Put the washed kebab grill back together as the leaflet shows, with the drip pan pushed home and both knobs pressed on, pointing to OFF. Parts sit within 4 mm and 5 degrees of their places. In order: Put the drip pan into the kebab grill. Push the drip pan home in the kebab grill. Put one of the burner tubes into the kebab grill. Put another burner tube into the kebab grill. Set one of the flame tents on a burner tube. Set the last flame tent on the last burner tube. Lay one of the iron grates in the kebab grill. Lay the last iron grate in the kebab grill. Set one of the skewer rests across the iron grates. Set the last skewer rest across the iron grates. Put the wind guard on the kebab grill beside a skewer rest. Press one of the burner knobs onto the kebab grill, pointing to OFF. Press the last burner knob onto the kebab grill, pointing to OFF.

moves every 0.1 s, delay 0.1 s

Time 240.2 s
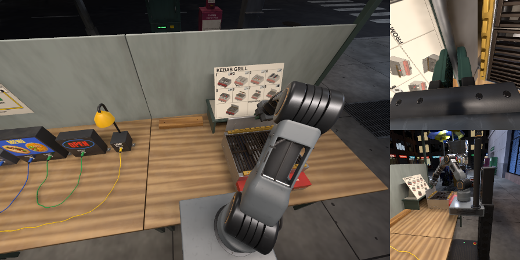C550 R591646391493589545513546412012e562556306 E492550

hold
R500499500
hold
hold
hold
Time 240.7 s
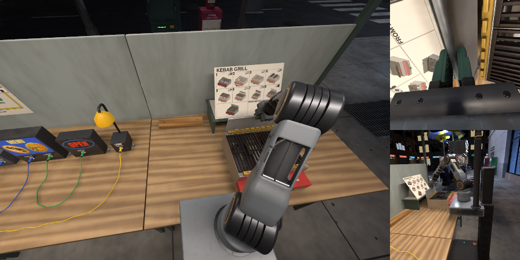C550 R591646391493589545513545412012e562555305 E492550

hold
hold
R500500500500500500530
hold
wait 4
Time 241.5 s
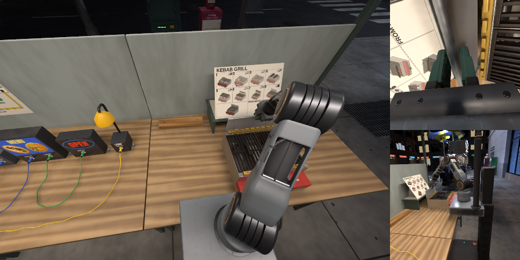C550 R591646391493589545513545412023e562556306 E492550

hold
hold
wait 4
R500497498
R500493497
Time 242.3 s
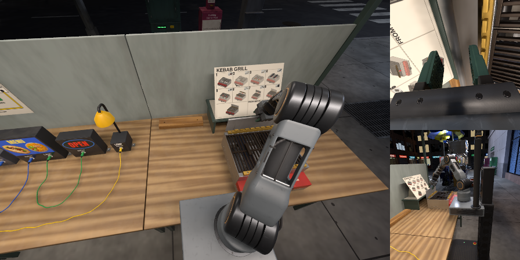C550 R591646391493589545513545412042e562556306 E492550

R501487494
R500482491
R494479487498500499500
R486480484496500499500
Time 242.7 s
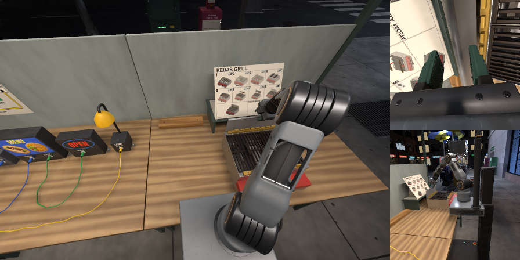C550 R591643389493589545513545412042e561553302 E492550

R478485484494500499500
R472491485493500499500
R468495485491499499500
R465497484491499499500
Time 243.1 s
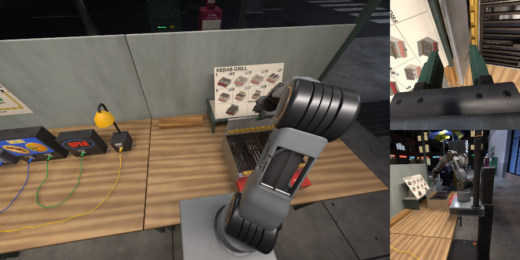C550 R584635383495592539513540409042e555548295 E492550

R465497485491500499500
R465496485491500499500
R466495485491500499500
R467495486491500499500
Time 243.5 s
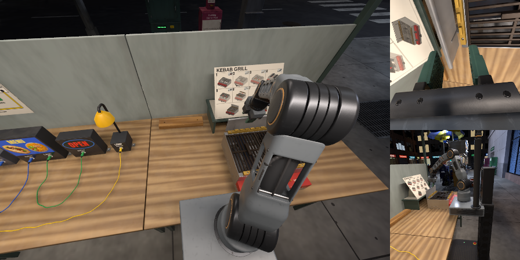C550 R567633375497597525514526404042e548545291 E492550

R466495486491500499500
R465496486491500499500
R466496487491500500500
R467496488492500500500
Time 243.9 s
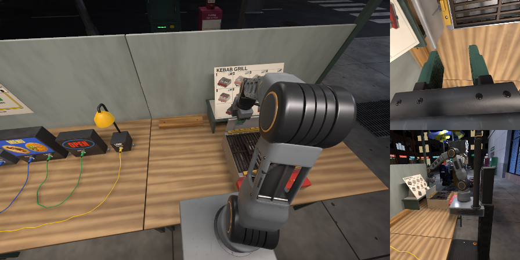C550 R553631369499599513515513402042e544543288 E492550

R472497490493500499500
R478498492494500499500
R485498494496500500500
R491499496
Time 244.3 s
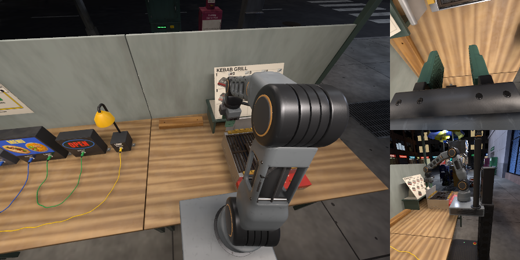C550 R542630365500600503515503401042e541543287 E492550

R496500498499500500500
hold
hold
hold
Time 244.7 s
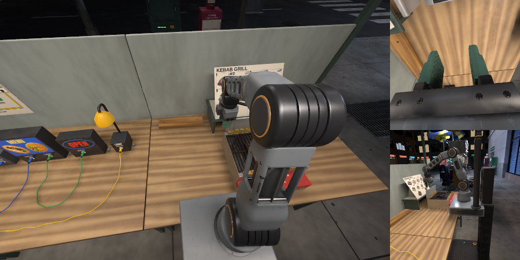C550 R538630364501600500514500401042e540543287 E492550

hold
B496500500
B484500500
B468500500
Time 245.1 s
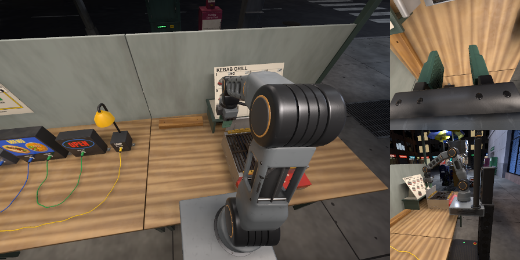C550 R539630363500600500515500401042e540543287 E492550

B455500500
B448500500
B448500500
B454500500
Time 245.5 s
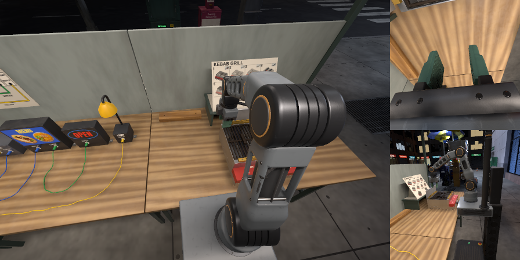C550 R539630364500600500515500401042e540543290 E492550

B467500500
B483500499
B496500497
B500500492
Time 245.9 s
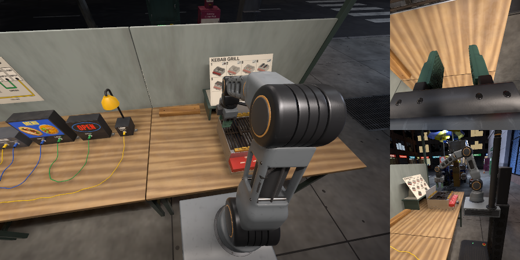C550 R538629364500600501515501401042e540543288 E492550

B500500484
B499500476
B498500470
B497500464
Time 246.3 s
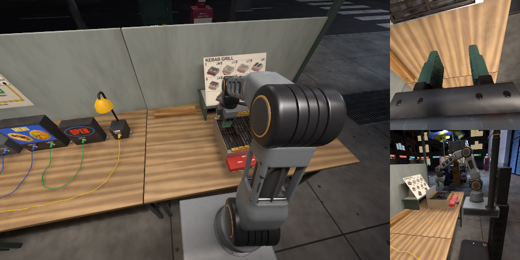C550 R539630364500600500515500401042e539543287 E492550

B497500458
R501500500 B497500451
B497500445
R501500500 B496500440
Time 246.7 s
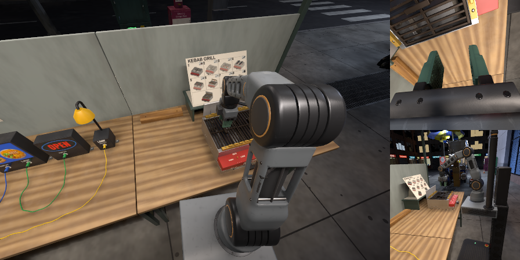C550 R539630364500600500515500401042e539543287 E492550

B495500436
B495500431
B495500426
B495500422
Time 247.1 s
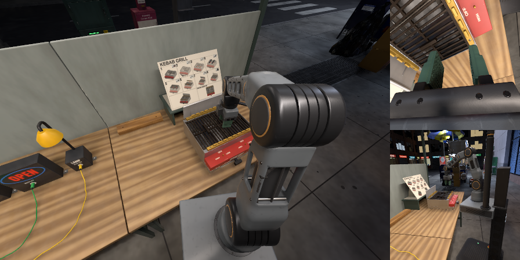C550 R539630364500600500515500401042e540543287 E492550

B494500420
B494501418
R501500500 B494501415
B494501414
